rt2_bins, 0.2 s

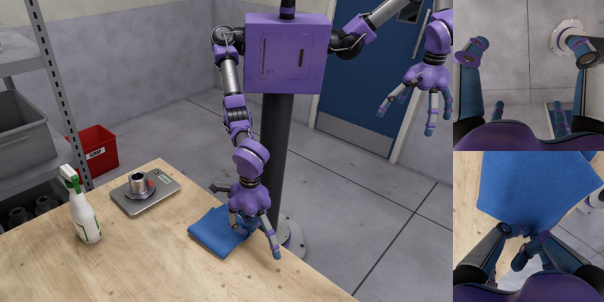R 740 -147 31, 9 0 -100, -59 81 -5, 8, tips 0 -9 177, -25 0 113, 0 18 179, -140 0 160. L 444 406 299, 0 0 -100, 0 -100 0, 195, tips 0 110 179, 110 0 179, 0 -110 179, -110 0 179. Camera 1447 -177 816, -82 -4 -57, -5 100 0

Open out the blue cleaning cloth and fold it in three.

0 128 128 128 128 128 128 255 128 133 125 128 128 128 128 122 126 128 128 128 128 128 128 128 128 128 0 128 128 128 128 128 128 128 128 128 128 128 128
